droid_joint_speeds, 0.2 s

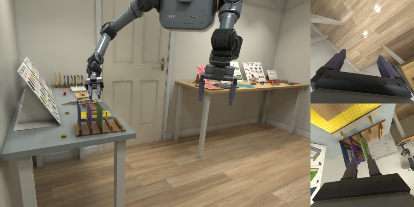R joints -19 59 -22 92 -8 13 49, 422 -370 131, 70 48 -54, -49 86 14, 32. L joints 26 -4 8 80 -27 -107 20, 565 234 227, 0 0 -100, 0 100 0, 94. Torso joints 698. Base. Camera 1318 238 397, -92 -28 -27, -31 95 6

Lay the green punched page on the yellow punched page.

[0.19, 0.01, -0.17, -0.26, -0.01, 0.57, -0.53, 0.66, 0.00, 0.00, 0.00, 0.00, 0.00, 0.00, 0.00, 0.00, 0.000, 0.000, 0.000, 0.00]
